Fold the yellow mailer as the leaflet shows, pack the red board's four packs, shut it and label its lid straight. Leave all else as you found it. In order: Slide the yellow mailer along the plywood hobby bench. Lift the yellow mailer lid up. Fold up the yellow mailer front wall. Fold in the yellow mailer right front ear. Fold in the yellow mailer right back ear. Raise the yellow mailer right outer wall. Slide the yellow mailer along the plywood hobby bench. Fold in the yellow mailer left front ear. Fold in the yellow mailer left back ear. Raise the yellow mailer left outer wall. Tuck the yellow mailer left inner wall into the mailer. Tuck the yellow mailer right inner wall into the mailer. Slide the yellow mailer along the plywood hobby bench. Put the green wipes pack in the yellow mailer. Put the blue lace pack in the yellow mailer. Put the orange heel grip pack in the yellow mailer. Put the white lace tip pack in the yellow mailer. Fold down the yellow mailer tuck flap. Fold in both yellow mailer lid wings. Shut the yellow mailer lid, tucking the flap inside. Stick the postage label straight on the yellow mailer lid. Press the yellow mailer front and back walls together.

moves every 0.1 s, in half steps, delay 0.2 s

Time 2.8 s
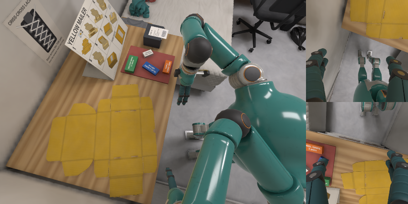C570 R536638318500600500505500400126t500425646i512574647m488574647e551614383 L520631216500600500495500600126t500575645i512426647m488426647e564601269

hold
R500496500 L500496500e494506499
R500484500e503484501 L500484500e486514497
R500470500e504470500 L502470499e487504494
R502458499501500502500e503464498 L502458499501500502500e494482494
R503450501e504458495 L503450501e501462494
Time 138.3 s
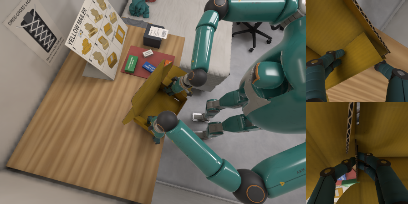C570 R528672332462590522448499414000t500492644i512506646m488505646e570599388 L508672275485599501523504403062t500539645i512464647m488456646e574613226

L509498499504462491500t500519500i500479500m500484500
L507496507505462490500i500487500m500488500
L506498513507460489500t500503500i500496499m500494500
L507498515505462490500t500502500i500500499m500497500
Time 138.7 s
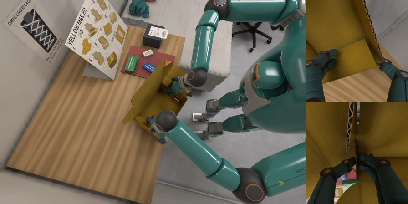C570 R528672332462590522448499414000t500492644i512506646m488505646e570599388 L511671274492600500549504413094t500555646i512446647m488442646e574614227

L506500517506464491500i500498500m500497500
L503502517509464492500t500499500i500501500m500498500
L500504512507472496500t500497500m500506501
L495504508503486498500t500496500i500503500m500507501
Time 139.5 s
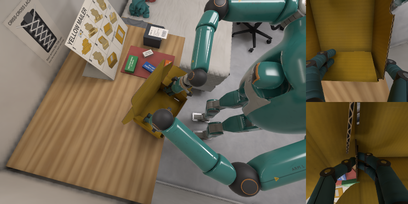C570 R528672332462590522448499414000t500492644i512506646m488505646e570599388 L513671280499600508578506438098t500559645i512446647m488441647e573616231

Li500510500
Lt500484499i500510499m500512500
Li500507499m500510499
Lt500491499i500504499m500507499
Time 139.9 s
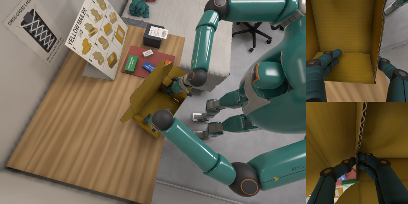C570 R529672332462590522448499414000t500492644i512506646m488505646e570599388 L512671280499600509578506438073t500545646i512460647m488451648e573616231

L498502504500498500500t500492498i500504499m500506498
L493504504496494498500m500505499
L487510506492486495500t500496499i500501500m500502499
L486512504491478496500t500498500i500499500
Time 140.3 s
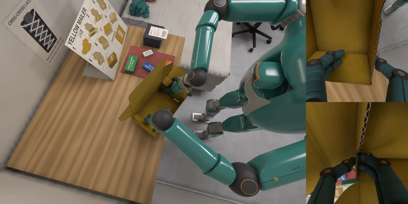C570 R528672332462590522448499415000t500492644i512506646m488504646e570599388 L512671280499600508579506439060t500539645i512466646m488459647e573616230

L490512499491474496500t500499500m500499500
L492510495494480499500t500499500i500498500
L493508497497490499500m500498500
Lt500498500
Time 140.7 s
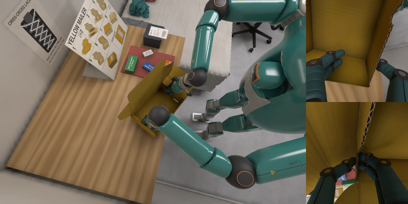C570 R529672332462590522448499415000t500492644i512506646m488504646e570599388 L510673280501600502587500451062t500541645i512466646m488460646e571616236

Li500498501m500498501
Lm500497501
L497512495494492499500
L498516497488486500500t500498500e496494512
L497520495486484500500
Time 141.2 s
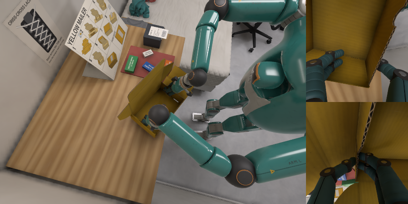C570 R529672332462590522448499415000t500492644i512506646m488504646e570599388 L510673280500600502588500452064t500543645i512463647m488460646e571616236

L496518493485484498500
L496518490487486499500
hold
hold
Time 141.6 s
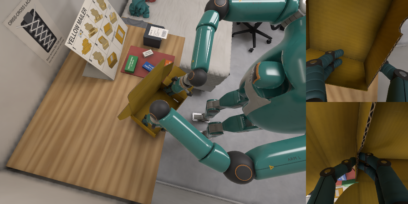C570 R529672332462590522448499415000t500492644i512506647m488504646e570599388 L511674281500600493591497460066t500544645i512463647m488459646e570615239

Ri500478489 L489510486496510498500
L485510483494524499500
L483506485496530500500
L484504486494530501500
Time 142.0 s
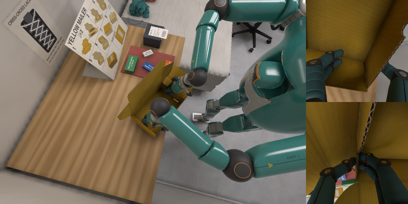C570 R529672332462590521448499415000t500492644i512507647m488504646e570599388 L510675281498599490590497457065t500543645i512463647m488459646e570615240

L487502487494532501500t500509500i500487500m500490500
L485500488495534503500
L485500488495534503500t500501500i500496499m500497500
L487500487496534500500t500502500i500497499m500494500
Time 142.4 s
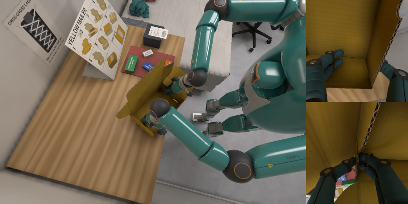C570 R528672332462590521448499415000t500492644i512507647m488504646e570599388 L508675279494599487577496437066t500543645i512461647m488460646e570614239

L488500481497534499500t500507500i500493500m500487500
L489502479499534498500m500485500
L489504483499536498500i500494500m500487499
L487504487499536498500t500493500i500504500m500501500
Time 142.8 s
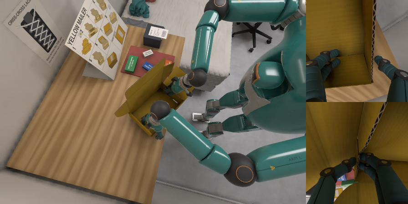C570 R528672332462590521448499415000t500492644i512507647m488504646e570599388 L506675276490599487558495419081t500550646i512452647m488452647e570613237

L485504498499534498500i500504500m500511500
L482506509499534498500t500489500i500508500m500513500
L481506514500534500500t500492500i500512500m500513500
L481506512500532500500t500495500i500512500m500513500
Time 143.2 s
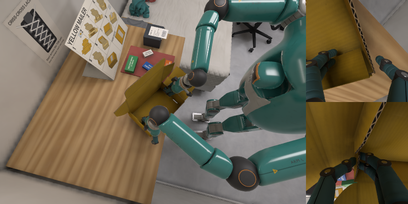C570 R528672332462590521448499415000t500492644i512507647m488504646e570599388 L503675274488599490534494406084t500549646i512450647m488445646e570612235

L488504507500520500500t500497500i500505500m500499500
Lt500497500i500505500
Lt500496500
Lt500500499i500501500m500502500
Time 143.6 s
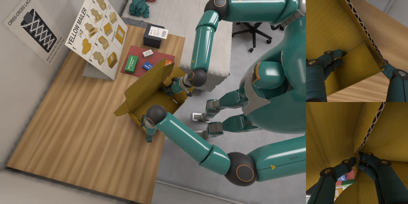C570 R528672332462590521448499415000t500492644i512507647m488504646e570599388 L500676276486599492513494401065t500542646i512461647m488459646e569612238

Lt500498499i500502499m500506500
L497502499500500500500t500497499i500502499m500507500
Lt500495500i500504499m500508500
Lt500495500m500508500
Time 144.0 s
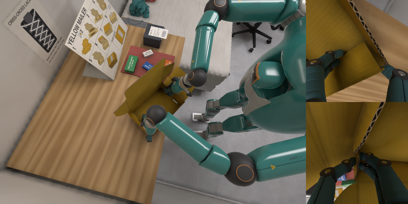C570 R528672332462590521448499415000t500492644i512507647m488504646e570599388 L500676277486599493512494401063t500539645i512463647m488455646e569612238

L498502501503506501500t500491499i500507499m500512499
L497502502504518500500t500484496i500513498m500518498
L496502500508528497500t500485496i500512498m500516498
L493504500508530497500t500486496i500511498m500516498
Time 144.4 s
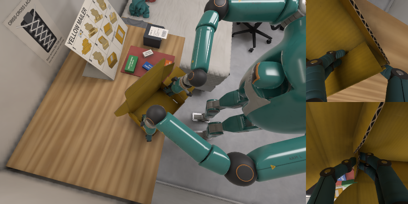C570 R528672332462590521448499415000t500492644i512507647m488504646e570599388 L500676277485599494510495401052t500533645i512468646m488459646e570612238

L493504500509530499500t500489497i500508498m500514497
L493502504511532498500t500491498i500508499m500516497
Rt500523487i500476488m500482491 L493502504511532498500t500484495i500514497m500521495
L493504504508530497500t500485495m500520495
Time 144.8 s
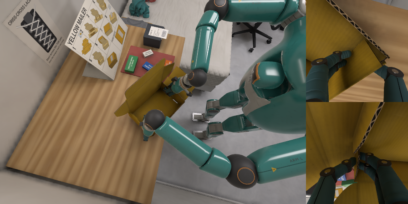C570 R528672332462590521448499415000t500492644i512507647m488504646e570599388 L499677277486599503488501401025t500518641i512482643m488471645e570613236

L493504504508530497500t500484494i500510497m500518495
L493502507511532498500t500485495i500509498m500515496
L493504507511532498500t500484494i500510497m500515496
L494504509511532498500t500484494i500512496
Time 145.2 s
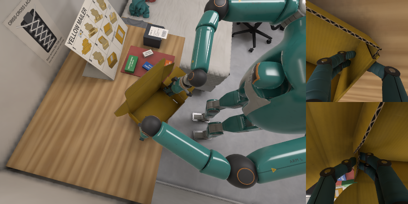C570 R528672332462590522448499415000t500492644i512507647m488504646e570599388 L498677278490599512465508407011t500513641i512490642m488481645e570613237

L495504510511530498500t500484493i500514494m500514495
L493504511510532496500t500484493i500515494m500513496
L496504512508526497500t500483493i500516494
L497504511504514500500i500516493
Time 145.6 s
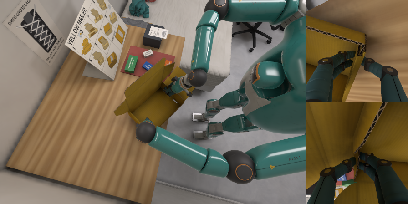C570 R529672332462590522448499415000t500492644i512507647m488504646e570599388 L497677278495597522444515419005t500510641i512490643m488485644e569613240

Ri500477488m500482490 Lt500483492i500516492m500509496
hold
hold
hold
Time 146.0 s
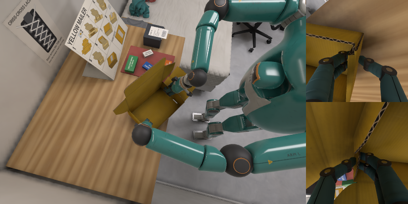C570 R529672332463590522448499415000t500492644i512507647m488503646e570599388 L496677279499597525435518426004t500510642i512491644m488488645e568612244

R502512503t500514493i500487494m500490495 Li500518491
R502506503t500501500i500499500m500499500
R502502503t500499500i500501500m500501500
R501490502t500498500i500502500m500502500
R500458500t500497499i500503499m500503499
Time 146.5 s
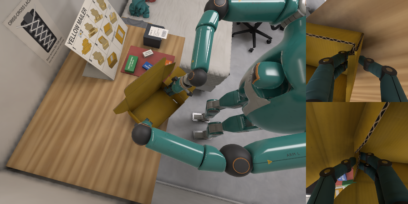C570 R529672332463590522448499415000t500490645i512509647m488504646e570599389 L496677279499597525435518427004t500510642i512491644m488487645e568612244

R501424497t500493500i500508499m500510500
R502412496t500482500i500515499m500518500e499444506
R501420494497500499500t500493501i500504500m500508501e500448504 L504506500500498500500t500485493i500519490m500509497
R491452478488496500500t500491501i500508500m500510501 L514506496500494500500
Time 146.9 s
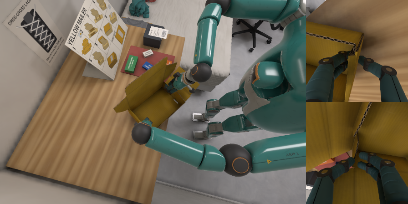C570 R529661332463590522448499414011t500485645i512514647m488511646e570594390 L496677280499597526435519427004t500509642i512490644m488487645e568612244

R478484462477490500500t500500501i500502500m500504500 L526504493499488498500e514506451
R473500453471486502500 L531506493499486498500t500483492i500521489m500511496
R471500454469486503500t500505500i500497500m500498500 L532504494502486499500
R474500455469486503500t500505498i500496499m500496499 L533504496502484499500
